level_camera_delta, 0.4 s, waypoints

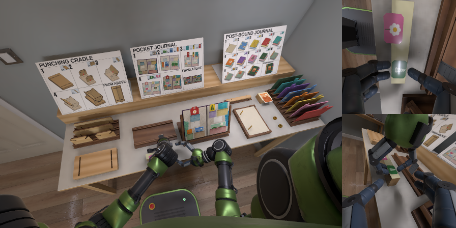R 34 817 267, -89 29 35, 18 -48 86, 65, tips 0 -42 145, 12 41 147, -12 40 146. L -35 849 273, -1 100 5, -20 -5 98, 32, tips 0 25 130, 12 -24 131, -12 -24 131. Base. Camera 1704, 0 85 53, 100 0 0

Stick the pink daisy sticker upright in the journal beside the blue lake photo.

R499500499500500500501t500501500i500500500m500500500 L500500500500500500478t500496499i500504499m500504499 B499500500
